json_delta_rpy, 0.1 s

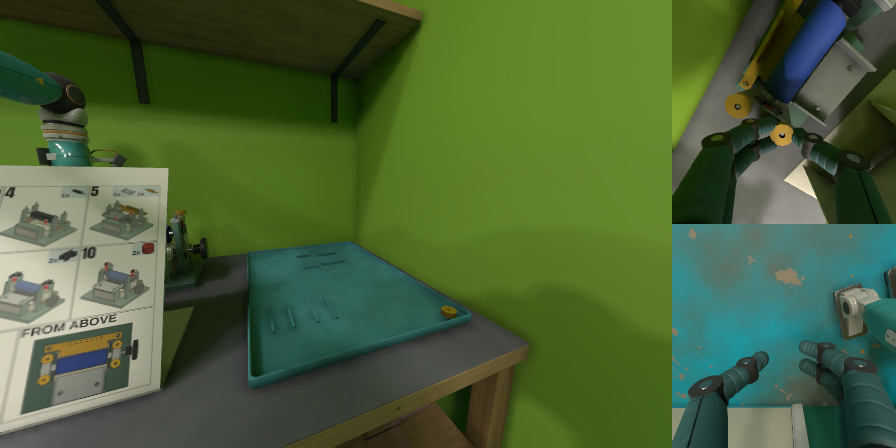R -82 -337 346, 0 0 -100, 34 94 0, 33, tips 0 -26 146, 12 24 147, -12 24 147. L 114 774 974, 0 0 -100, 20 -98 0, 13, tips 0 16 144, 12 -15 146, -12 -14 145. Base. Head 46 11. Camera 171 66 1046, 68 71 -19, 72 -70 0

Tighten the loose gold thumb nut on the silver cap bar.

{"left": {"position": {"x": -0.4, "y": -0.2, "z": 0.1}, "rotation": {"roll": -0.3, "pitch": -0.2, "yaw": -9.2}, "grip": 0.00}}
